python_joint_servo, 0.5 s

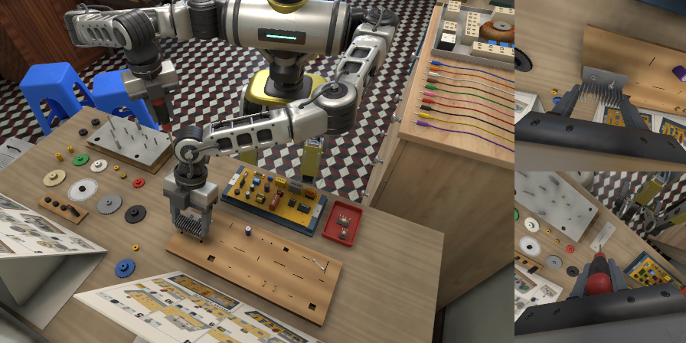R joints 92 66 -71 127 -76 106 -154, 328 -249 187, 0 0 -100, -61 79 0, 29. L joints 87 -11 -98 58 74 -72 61, 529 -126 48, 33 -7 -94, 21 98 0, 69. Torso joints 364. Base. Camera 838 124 673, -61 -17 -77, -24 97 -2
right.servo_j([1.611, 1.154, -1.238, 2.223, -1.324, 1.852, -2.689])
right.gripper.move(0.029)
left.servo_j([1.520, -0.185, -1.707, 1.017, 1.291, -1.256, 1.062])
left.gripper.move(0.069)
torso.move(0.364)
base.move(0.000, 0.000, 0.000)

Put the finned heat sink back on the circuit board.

right.gripper.move(0.000)
left.servo_j([1.538, -0.029, -1.704, 1.271, 1.207, -1.188, 1.202])
left.gripper.move(0.059)
